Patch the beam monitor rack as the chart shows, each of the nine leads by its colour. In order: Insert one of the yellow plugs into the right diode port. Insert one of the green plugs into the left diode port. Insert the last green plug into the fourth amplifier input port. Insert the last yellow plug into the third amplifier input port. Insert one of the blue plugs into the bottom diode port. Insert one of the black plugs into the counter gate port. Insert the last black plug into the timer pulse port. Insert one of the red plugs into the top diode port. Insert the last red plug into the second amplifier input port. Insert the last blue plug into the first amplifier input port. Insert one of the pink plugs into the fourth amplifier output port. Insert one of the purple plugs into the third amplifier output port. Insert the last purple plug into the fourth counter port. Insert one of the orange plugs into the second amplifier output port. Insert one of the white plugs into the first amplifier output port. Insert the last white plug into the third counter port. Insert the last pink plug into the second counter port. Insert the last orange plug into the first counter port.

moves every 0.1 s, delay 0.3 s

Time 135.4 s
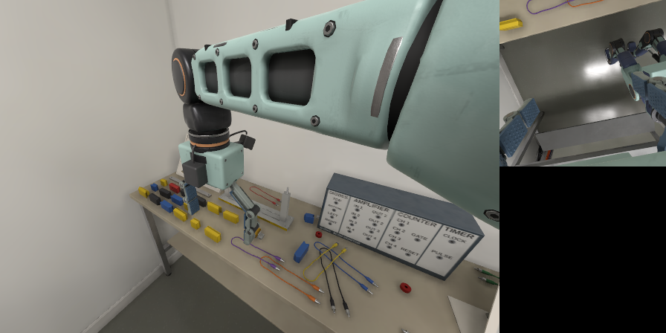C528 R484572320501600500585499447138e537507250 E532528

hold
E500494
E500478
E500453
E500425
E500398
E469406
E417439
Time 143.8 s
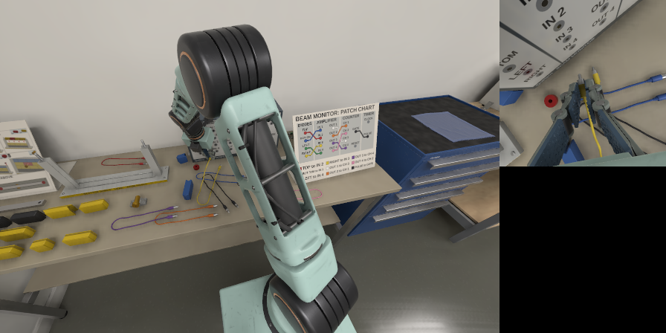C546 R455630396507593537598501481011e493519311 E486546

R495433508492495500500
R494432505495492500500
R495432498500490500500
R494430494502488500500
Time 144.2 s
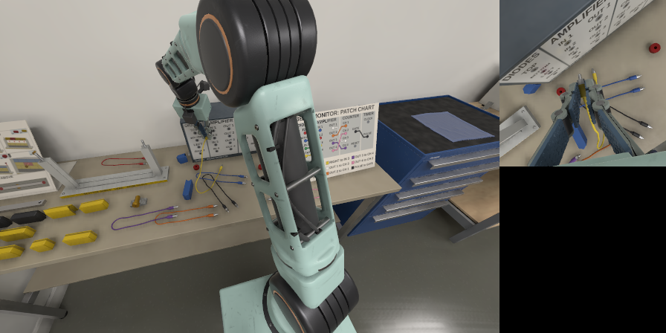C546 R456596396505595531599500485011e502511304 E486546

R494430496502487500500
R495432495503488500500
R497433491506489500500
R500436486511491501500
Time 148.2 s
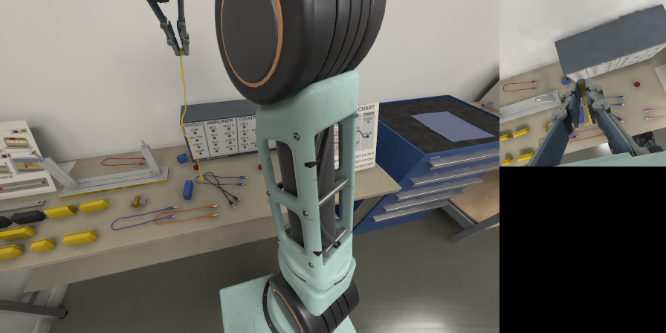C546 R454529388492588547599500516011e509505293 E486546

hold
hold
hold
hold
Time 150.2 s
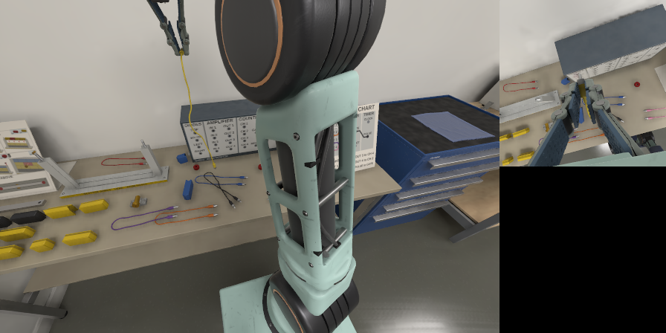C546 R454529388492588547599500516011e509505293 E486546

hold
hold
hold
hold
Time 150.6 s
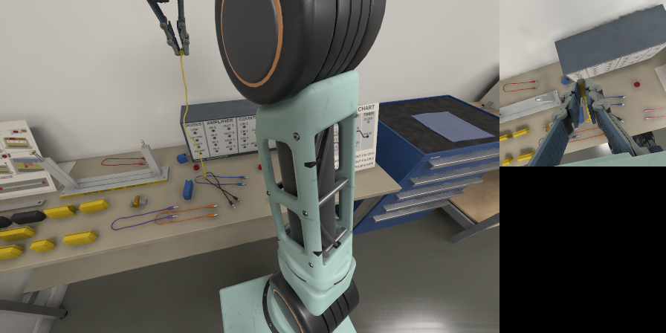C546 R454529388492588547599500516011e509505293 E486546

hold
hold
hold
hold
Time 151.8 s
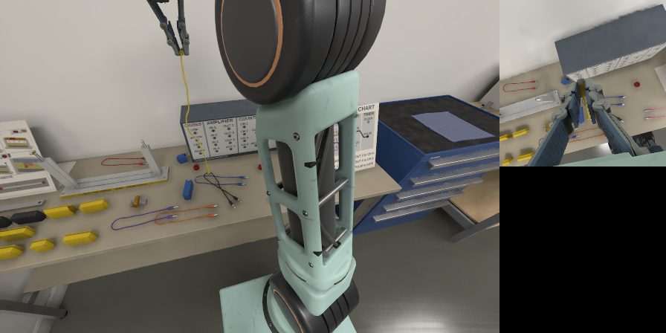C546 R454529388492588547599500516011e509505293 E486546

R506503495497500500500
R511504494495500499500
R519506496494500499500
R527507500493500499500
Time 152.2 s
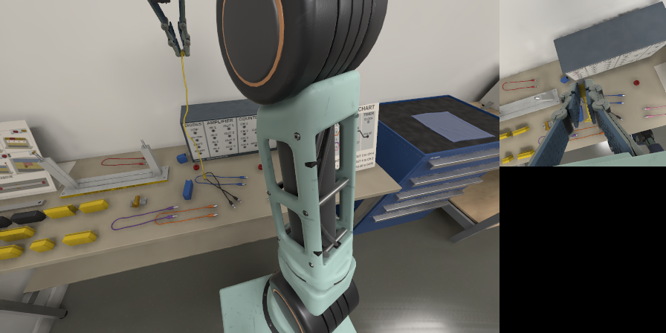C546 R455529387492589545599500516011e509505292 E486546

R535508503492500499500
R539509506492500499500
R540510505492500498500
R536510501492500498500
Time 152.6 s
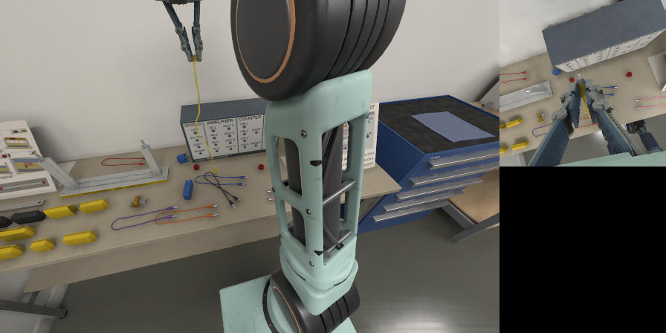C546 R464532387493593537599500516011e511505293 E486546

R532510495492500499500
R531511492492500498500
R531510491492500498500
R530511492492500499500
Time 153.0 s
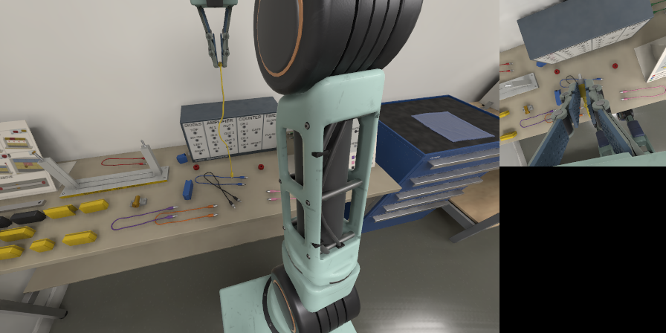C546 R482537388495597524599501516011e516505295 E486546

R528518495493500499500
R524528499494500499500
R512539507493500498500
R500549515491500498500
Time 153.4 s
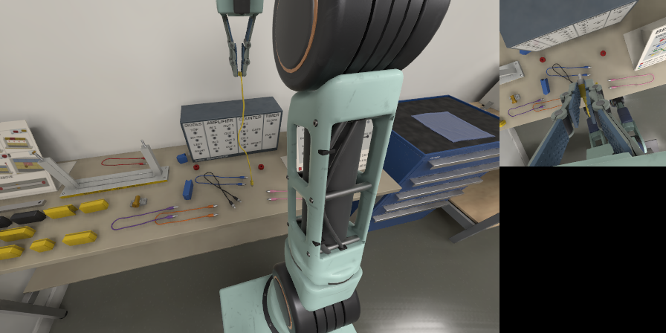C546 R494541385497599515599501517011e519505295 E486546

R485551523491499499500
R474550525493499499500
R467549518
R463551511503499500500e491506508
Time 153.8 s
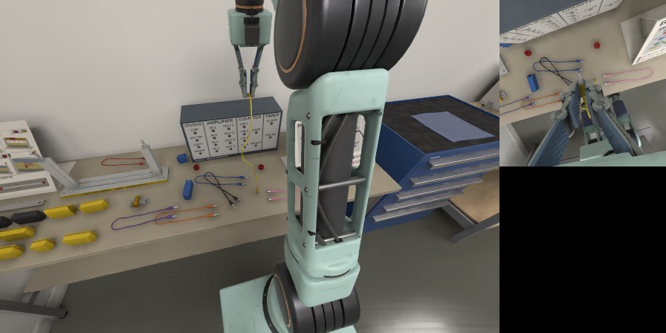C546 R497560389499600503599500517011e519506300 E486546

R461552507505499501500
R460551506505499501500
R459552504506499501500
R460552501507500502500
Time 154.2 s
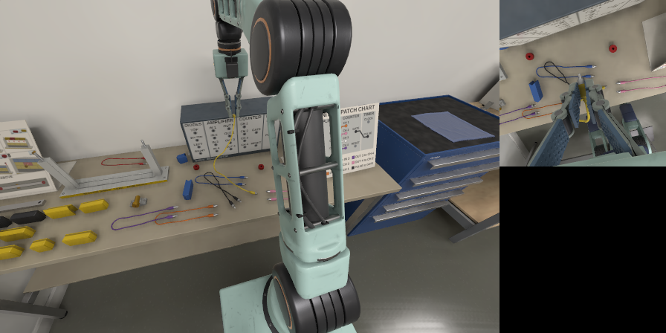C546 R483582396500600500598500518011e513513312 E486546

R461551500509500502500
R460551500510499502500
R461552498511499502500
R463553495513499503500
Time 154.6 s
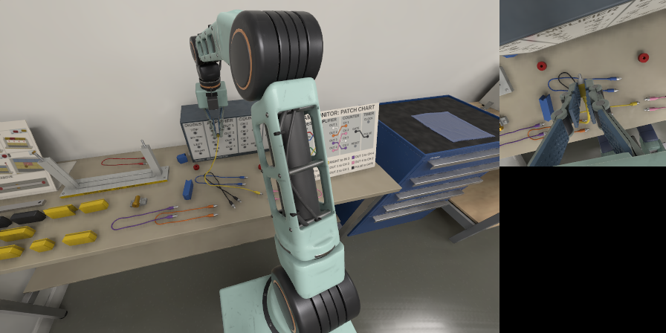C546 R463607397498600510598500519011e505516314 E486546

R469552492515499504500
R475549491515499504500
R484534501511499503500
R491519512
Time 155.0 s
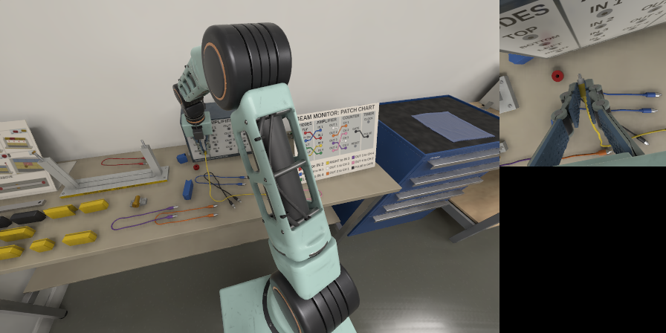C546 R449628395495597524598499521011e499518314 E486546

R496508511502500501500
R499502504
hold
hold
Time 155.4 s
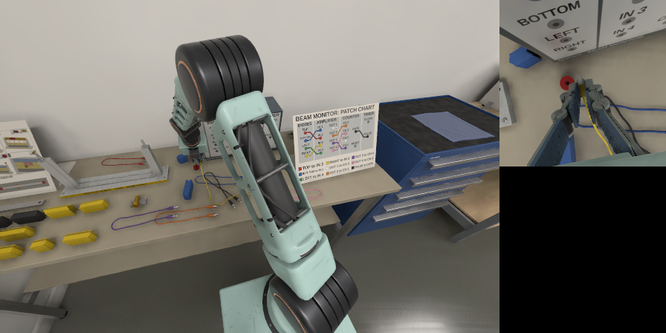C546 R443641396492593536598500522011e490522313 E486546

R499500505
R498499510
R497499512
R497499512500499500500
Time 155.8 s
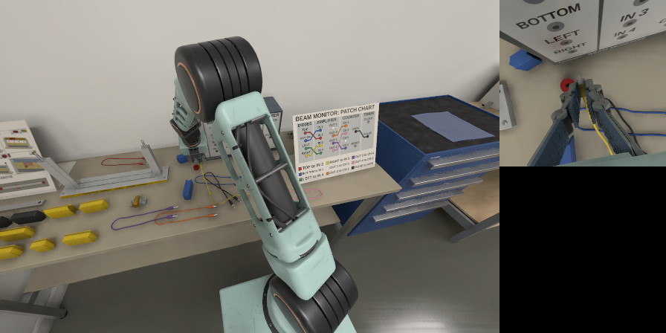C546 R443641397492593537598500522011e490522314 E486546

R498499511
R498500511
R497500510
R498500508
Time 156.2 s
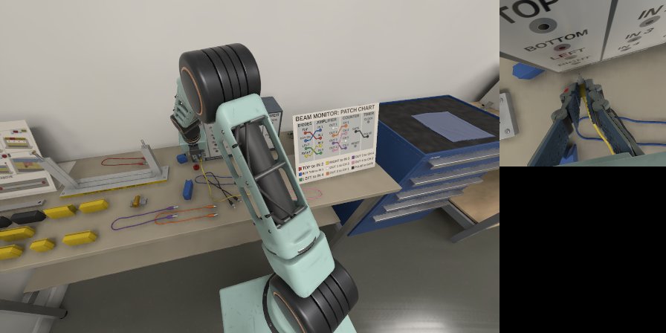C546 R442641402492593537598500522011e490525317 E486546

R498499509
R498499510
R499500511
R499502511
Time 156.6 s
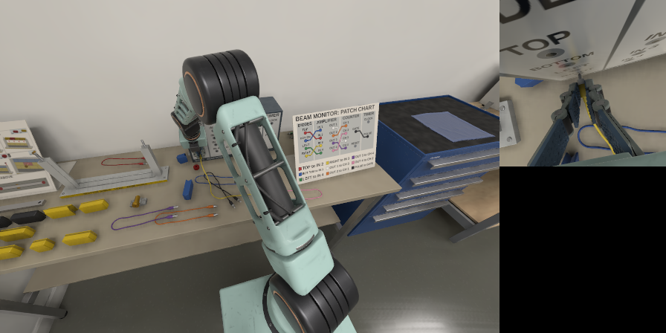C546 R441641406491593536597500523011e489527320 E486546

R498499511
R498497511
R498498511503500501500
R498500512
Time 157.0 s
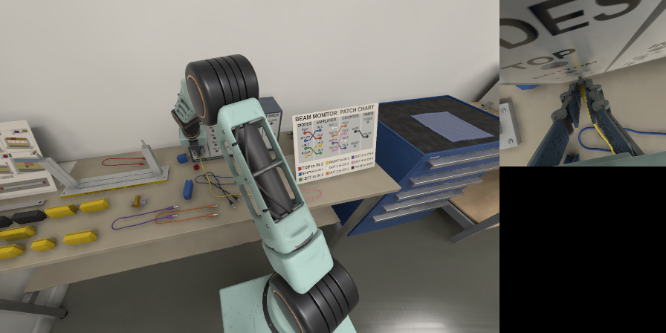C546 R440641408492593535597500523011e489529322 E486546

R499500510
R500500506
R501500502
R501499498
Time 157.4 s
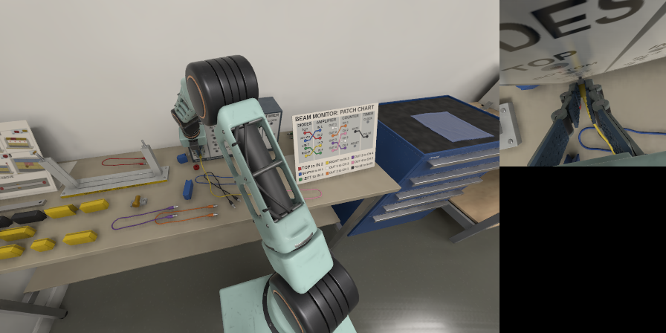C546 R440641408492593535597500523011e489529323 E486546

R502499497
hold
hold
R502499497
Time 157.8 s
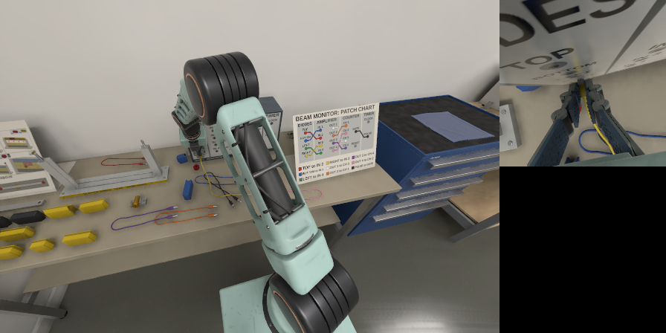C546 R440641407491592538597501523011e490528320 E486546

R502499496
hold
R502499495
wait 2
R502499496499500499514
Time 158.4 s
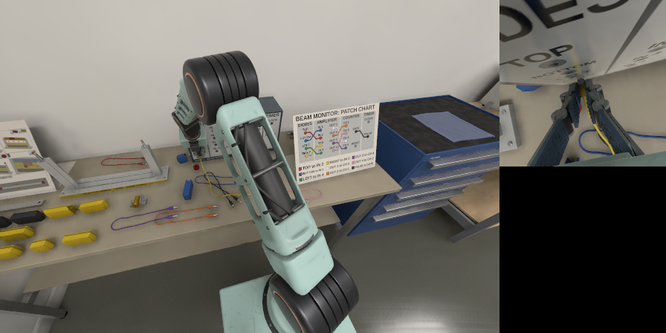C546 R440641407491592538597501523011e489527320 E486546

hold
hold
hold
hold
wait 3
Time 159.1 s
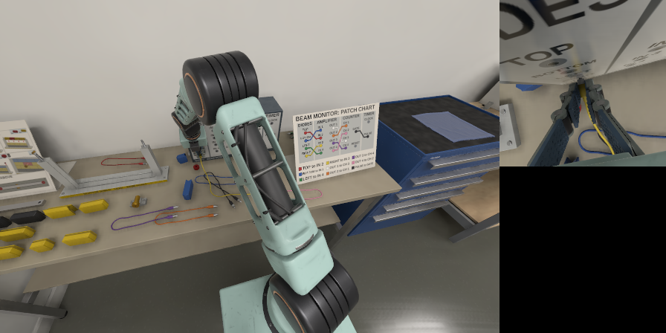C546 R441641407491592537597500523014e489528320 E486546

hold
hold
R501493496500500500503
R502486490
R506481479500499500500
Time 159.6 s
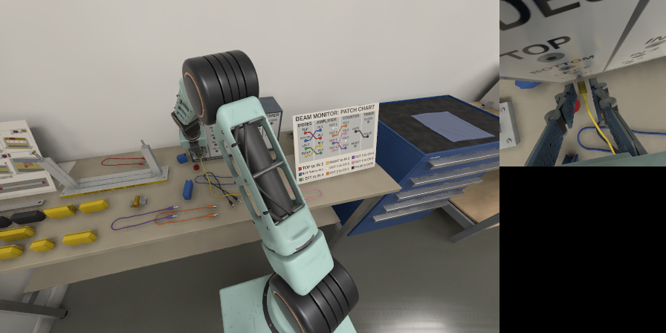C546 R441641406491592537597500523025e489527320 E486546

R512479472500497500500
R527476477500488500500
R541475486499478499500
R548477498499472500500
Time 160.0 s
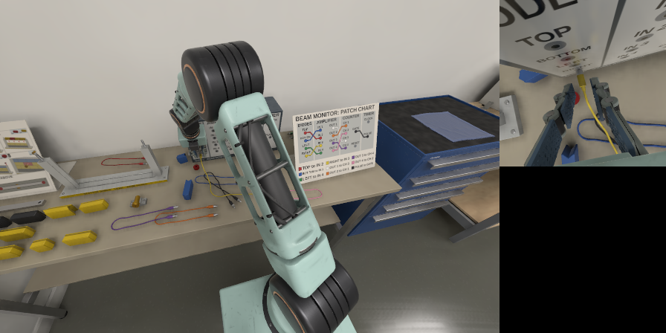C546 R442636402491592537597500523028e492522315 E486546

R547480504499471500500
R548481508499470499500
R547481510499469499500
R547481512499469500500
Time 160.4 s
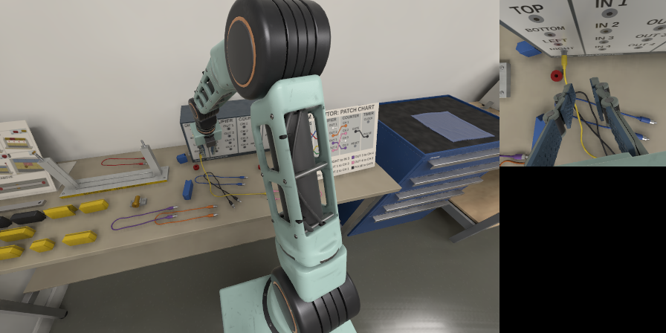C546 R457626395481592534587500549028e510512310 E486546

R547481513500470500500
R547481513500470500500e540514514
R548481512500469500500
R546482512499470500500
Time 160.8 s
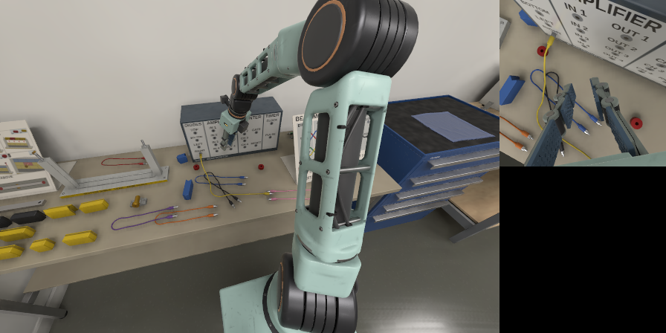C546 R478617399469593521557500582028e531512312 E486546

R543483512499471500500
R534487509500477500500
R524491506500485500500
R513495503500492500500
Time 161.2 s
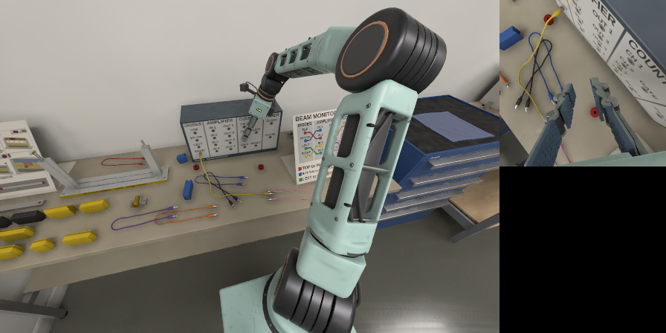C546 R498609405463593506515500599028e546519319 E486546

hold
hold
R499500500500500499500
hold
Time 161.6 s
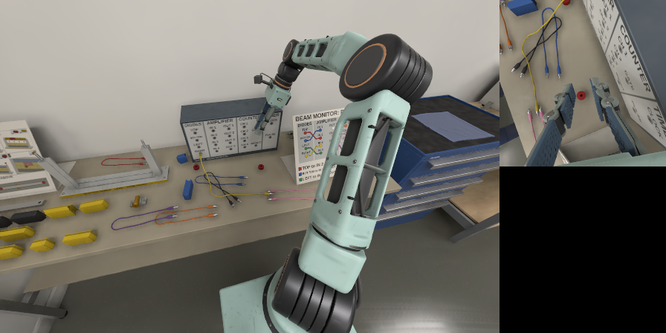C546 R509604408462592496490500599028e552525324 E486546

hold
R501496500e501496500
R500488500e501488500
R500480500e500481500
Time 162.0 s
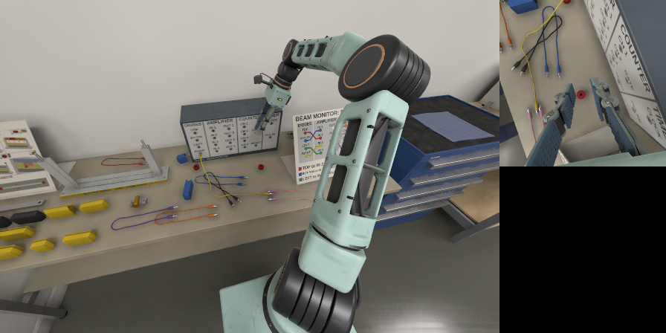C546 R509604408463593496490500599028e551525325 E486546

R500475500e499479500
R500476500e499479500
R500477500e500479500
R500480500e500480500
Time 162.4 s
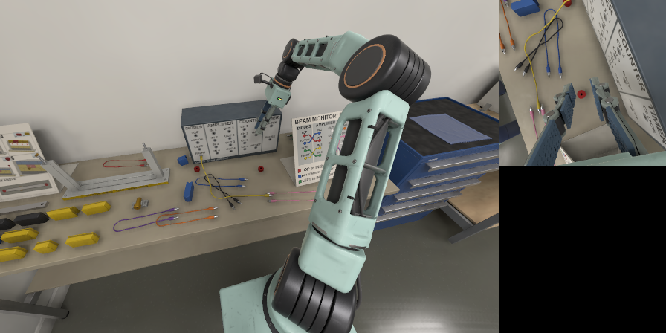C546 R509604408463593496490500599028e551525325 E486546

R500483500e501481501
R500491500e501485501
hold
hold
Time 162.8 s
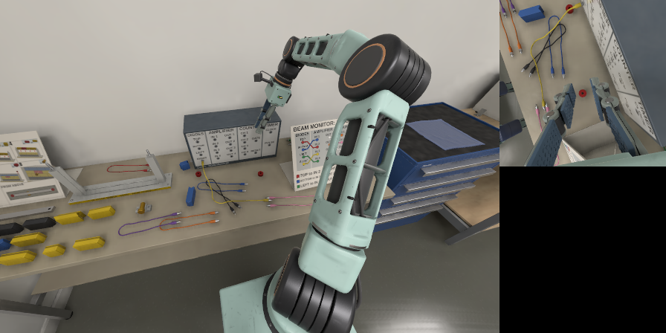C546 R509603408463593496490500599028e551524324 E486546

hold
hold
hold
B500499500
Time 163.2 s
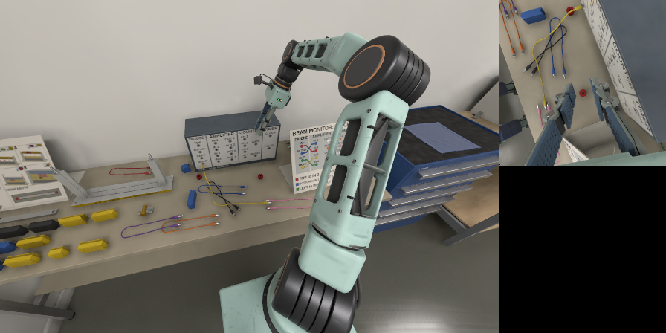C546 R509605408463593496490500599028e552526325 E486546

B501495500
B503491500
B505487500
B506483500
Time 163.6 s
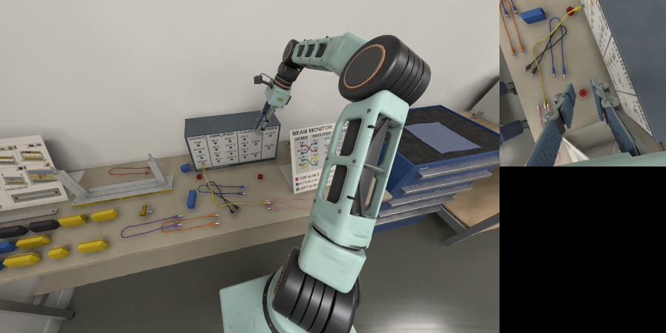C546 R509604408463593496490500599028e552525325 E486546

B506479500
B507475500
B509472500
B510469500
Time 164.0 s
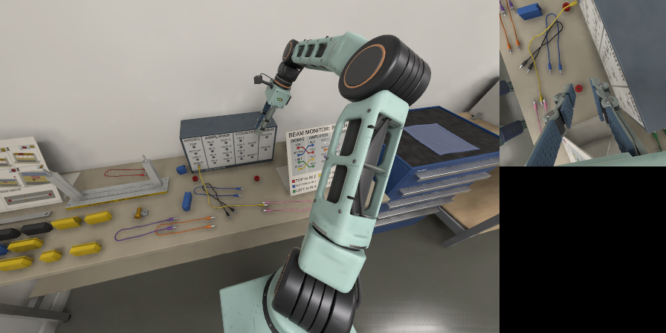C546 R509604408463593496490500599028e552525325 E486546

B510467500
B511465500
B511464500
B512462500
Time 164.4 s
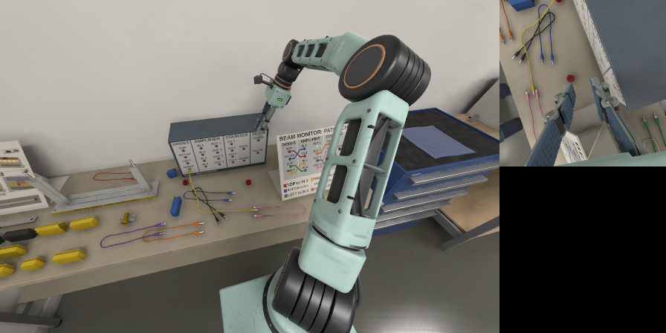C546 R509604408463593496490500599028e550525324 E486546

B512462500
B512462499
B511463499
B511463500
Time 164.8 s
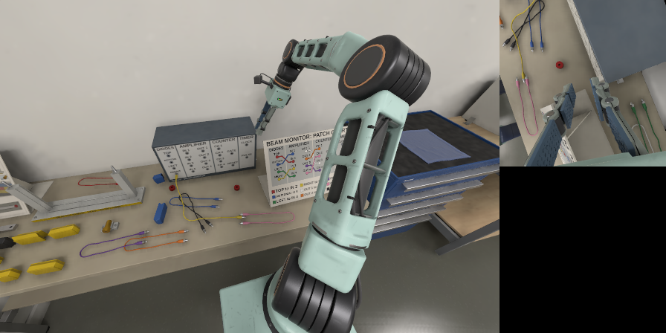C546 R509604408463593496490500599028e550525323 E486546

B511464500
B511467500
B510469500
B509471500
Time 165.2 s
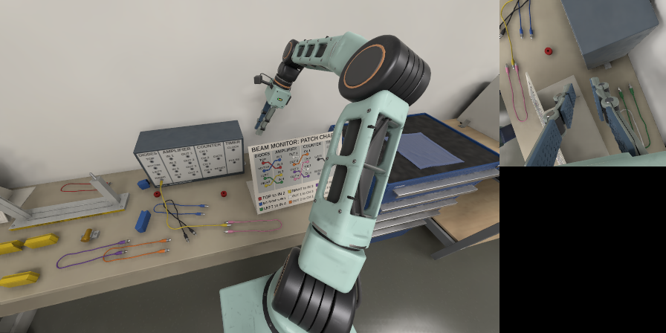C546 R509604408463593496490500599028e550526324 E486546

B508474500
B507478500
B506481500
B505485500
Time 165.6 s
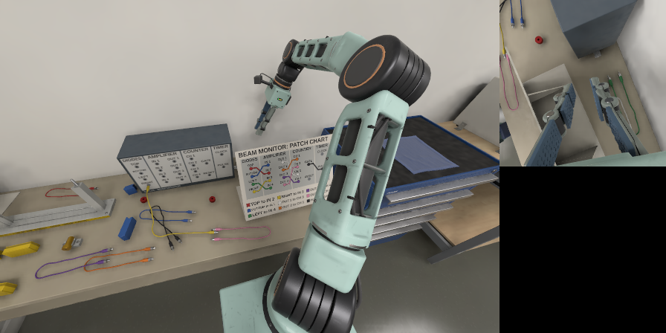C546 R509605408463593496490500599028e551526325 E486546

B503489500
B502493500
hold
hold
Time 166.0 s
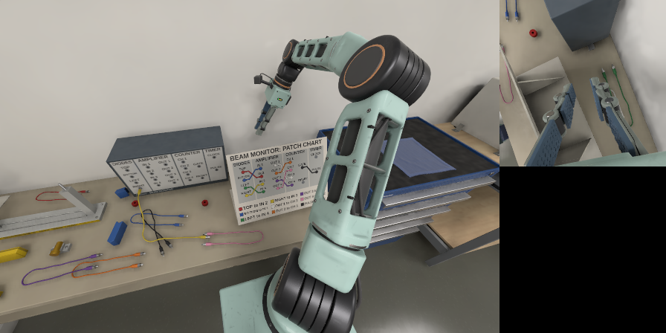C546 R509605408463593496490500599028e551526324 E486546

hold
hold
hold
R499510503500499500500
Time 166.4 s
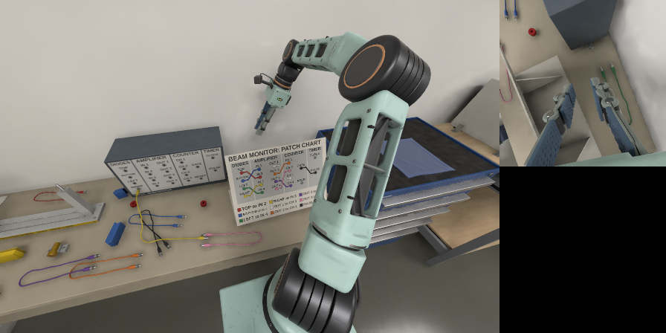C546 R509604408463593496490500599028e552526325 E486546

R498521507
R498536513500498500500
R497548516500497500500
R496555518501497500500
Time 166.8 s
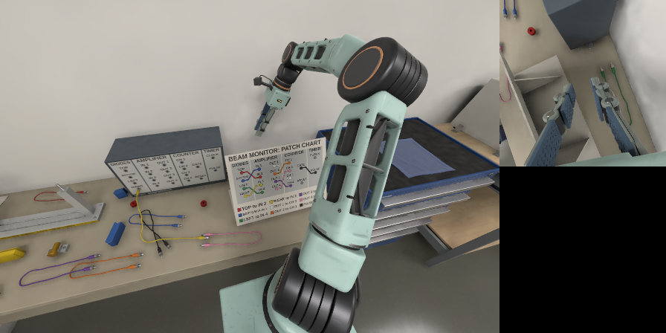C546 R509607409463593496489500599028e552526326 E486546

R496556519502496500500
R496553521501496500500
R496549522500495500500
R496538516
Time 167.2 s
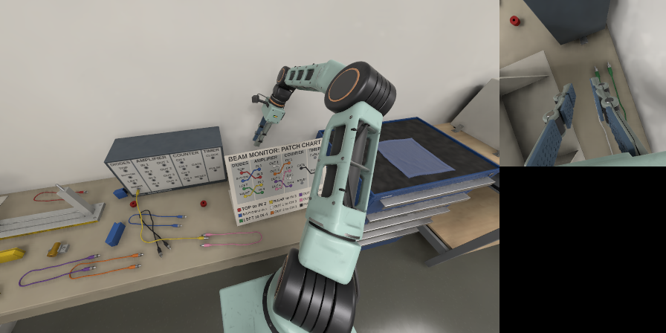C546 R507628415463593494484500599028e552537335 E486546

R498526508501498500500
R500513503501499500500
hold
R500500500
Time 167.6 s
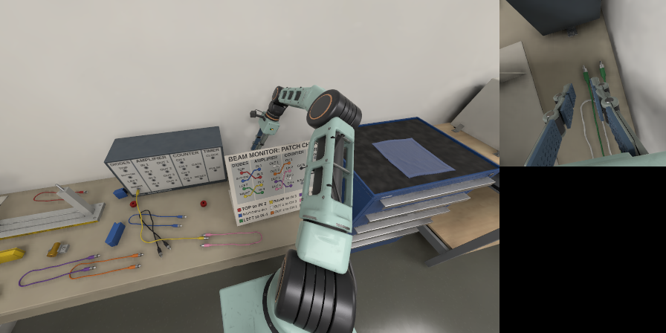C546 R505648423463593491478501597028e549556347 E486546

hold
hold
hold
R495507499
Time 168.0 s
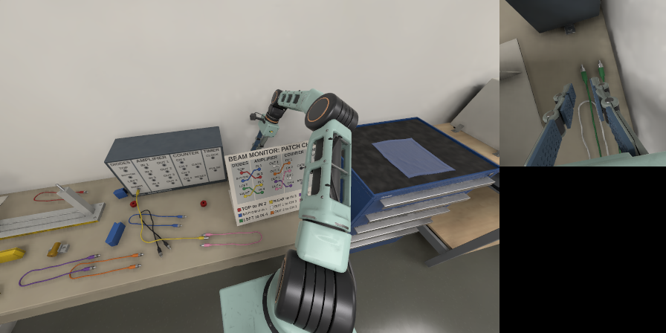C546 R505649423463593492478500597028e549556347 E486546

R490516499
R487530499
R488538499
R491537499
R495531499
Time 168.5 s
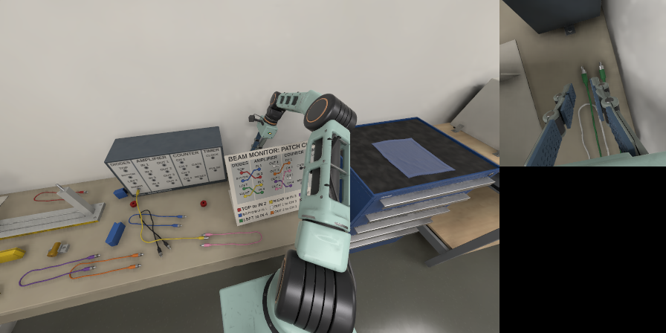C546 R502654423463593492478500598028e547559349 E486546

R497521499
R498512500
hold
R500501500
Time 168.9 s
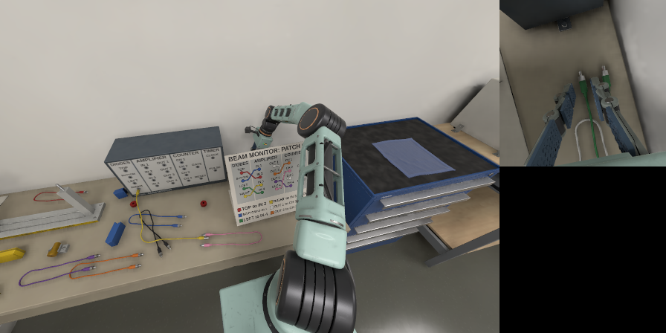C546 R499669422463593491478500597028e546566351 E486546

hold
hold
R500501500500500500472
hold
hold
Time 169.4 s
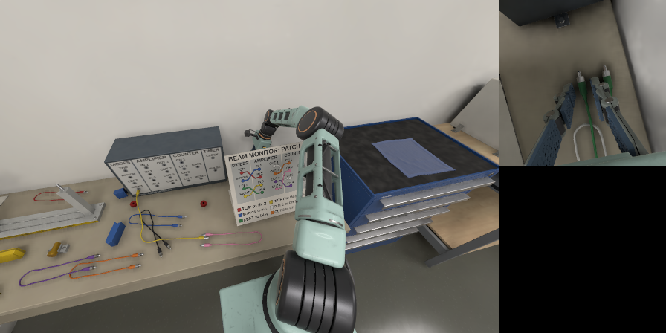C546 R499671422463593492478500597028e546567351 E486546

hold
hold
hold
hold
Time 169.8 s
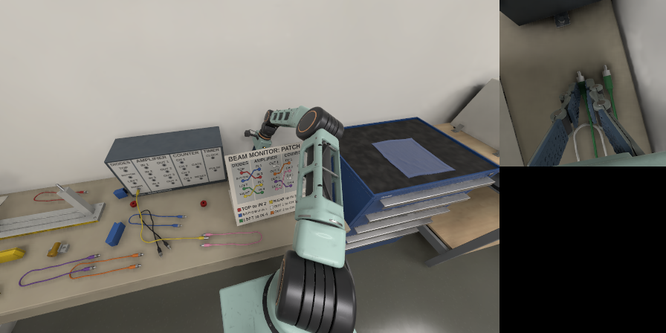C546 R499671422463593491478500597011e546567351 E486546

hold
R500491500
R500481500
R500468499
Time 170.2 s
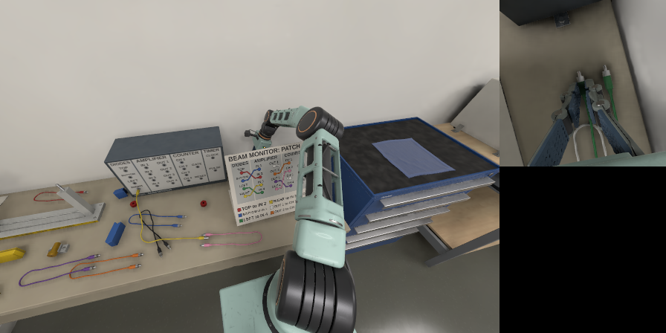C546 R499671422463593492478500597010e546567351 E486546

R500457499500501500500
R501443498500503501500
R503436497500507503500
R505433498500512506500
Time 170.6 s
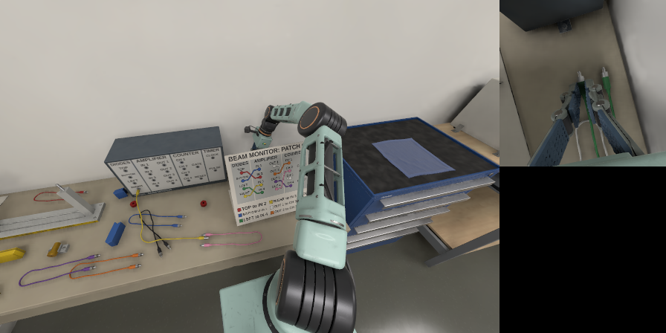C546 R499661422463593492478500598010e546558348 E486546

R505432500499517508500
R505433504499519509500
R504434507499518509500
R504433508500519509500
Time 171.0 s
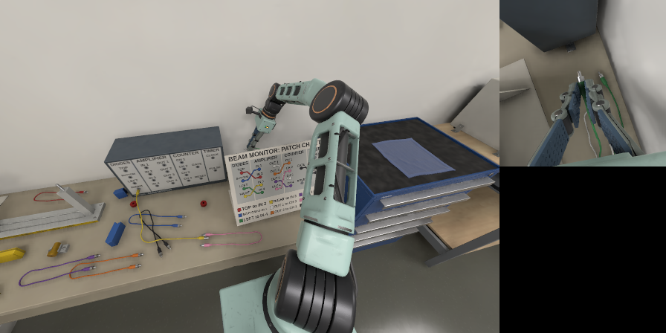C546 R500633422457590499493498600010e551541339 E486546

R504432509501521510500
R504432508502522510500
R504432508503521509500e502474470
R503432508504520508500e498475471
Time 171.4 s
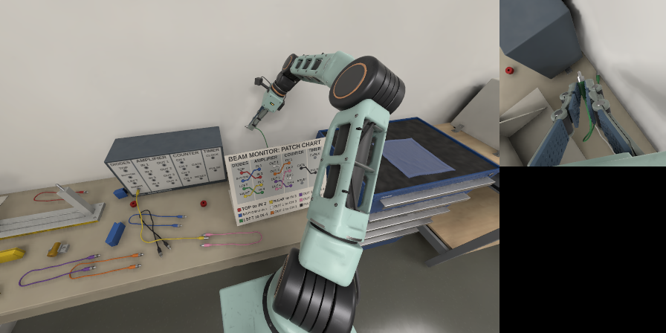C546 R502608424449585510518499598010e553532331 E486546

R503433508504519508500
R500433505504517507500
R498435502504515505500
R494439497502510502500
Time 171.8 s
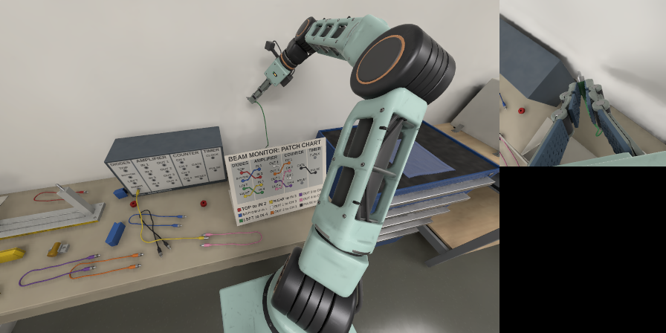C546 R504578428445577531549500587010e553521318 E486546

R490446492499505499500
R486466487497502497500
R482483484496501496500
R478496480495501495500
